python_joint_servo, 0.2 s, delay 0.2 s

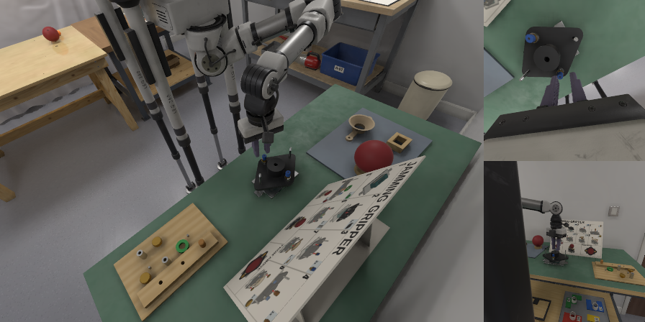R joints -53 108 83 134 73 82 -60, 565 -98 119, 0 0 -100, -35 -94 0, 22. Torso joints 625. Base. Camera 887 -409 618, -51 38 -77, 67 73 -9
arm.servo_j([-0.919, 1.880, 1.456, 2.332, 1.269, 1.440, -1.056])
arm.gripper.move(0.022)
torso.move(0.625)
base.move(0.000, 0.000, 0.000)

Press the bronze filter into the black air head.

arm.servo_j([-0.610, 1.916, 1.519, 2.150, 1.251, 1.427, -1.170])
arm.gripper.move(0.030)
